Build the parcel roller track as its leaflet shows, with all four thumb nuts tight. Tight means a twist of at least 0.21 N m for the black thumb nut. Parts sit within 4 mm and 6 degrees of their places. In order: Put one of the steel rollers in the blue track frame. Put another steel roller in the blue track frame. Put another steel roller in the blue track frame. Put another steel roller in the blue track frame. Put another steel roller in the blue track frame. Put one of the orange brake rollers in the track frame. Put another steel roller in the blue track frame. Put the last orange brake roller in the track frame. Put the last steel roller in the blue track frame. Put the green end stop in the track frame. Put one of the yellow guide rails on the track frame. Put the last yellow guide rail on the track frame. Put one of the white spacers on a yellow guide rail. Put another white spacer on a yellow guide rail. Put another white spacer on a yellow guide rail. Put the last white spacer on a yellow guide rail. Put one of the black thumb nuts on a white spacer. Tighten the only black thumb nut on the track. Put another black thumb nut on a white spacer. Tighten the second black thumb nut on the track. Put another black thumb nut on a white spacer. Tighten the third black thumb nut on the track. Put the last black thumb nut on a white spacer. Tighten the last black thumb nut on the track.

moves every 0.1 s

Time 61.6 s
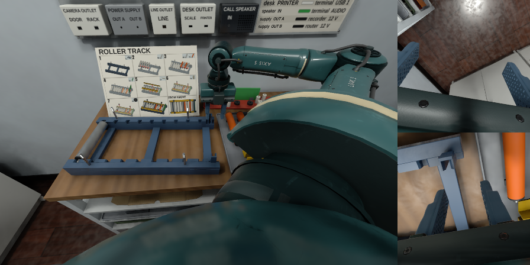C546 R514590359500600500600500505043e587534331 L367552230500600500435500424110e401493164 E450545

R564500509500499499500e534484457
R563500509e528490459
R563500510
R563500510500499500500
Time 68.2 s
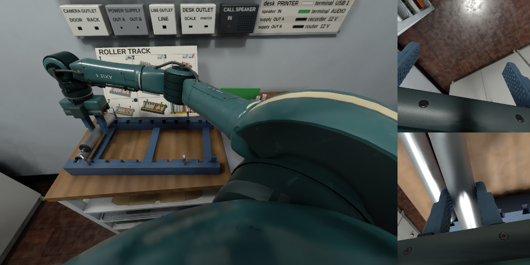C546 R413592342500599490600500501031e487547340 L367552230500600500435500424110e401493164 E450545

hold
R500505500
R500512500
R500516500
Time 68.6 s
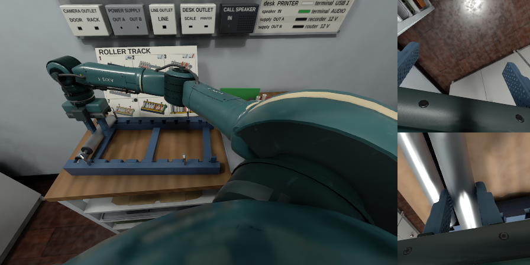C546 R413595342500599490600500501031e487548339 L367552230500600500435500424110e401493164 E450545

R501516500
R501513502
R500509504
R500508503502500499500
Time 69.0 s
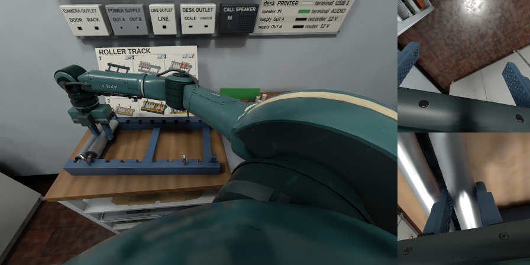C546 R413601343500600490600500501031e487551339 L367552230500600500435500424110e401493164 E450545

R500508502505500500500
R500509501506500500500
R500509500507500500500
R500505500
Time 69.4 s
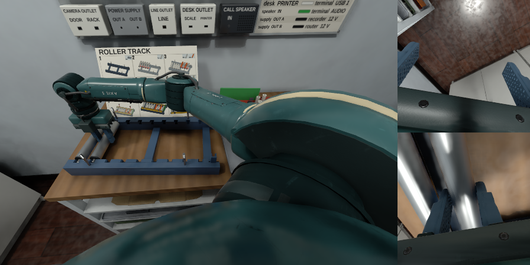C546 R413605343500600500600500501031e488552339 L367552230500600500435500424110e401493164 E450545

hold
hold
R500500500500500500515
R500500500501500500512
hold
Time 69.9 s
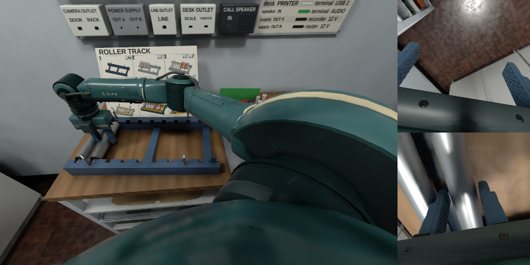C546 R413605343500600500600500501038e488552339 L367552230500600500435500424110e401493164 E450545

hold
R500499500
R500491500
R502480500
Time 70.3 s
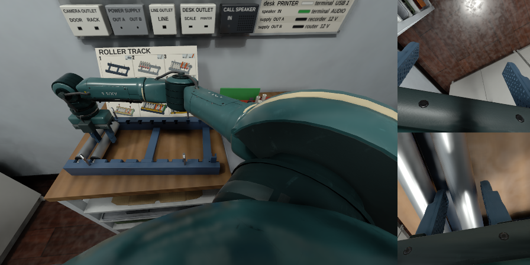C546 R413604343500600500600500501043e488552339 L367552230500600500435500424110e401493164 E450545

R511468501
R523463503
R541474507
R556489509499499500500
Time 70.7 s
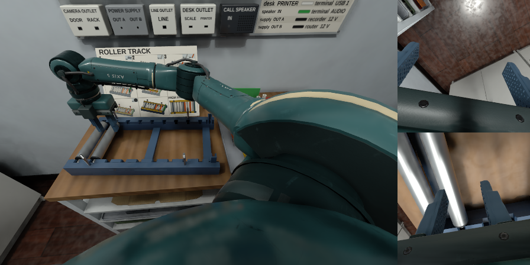C546 R423590344500600501600500501043e497547346 L367552230500600501435500424110e401493164 E450545

R563499510
R565501510
R565502509500499499500
R565502510
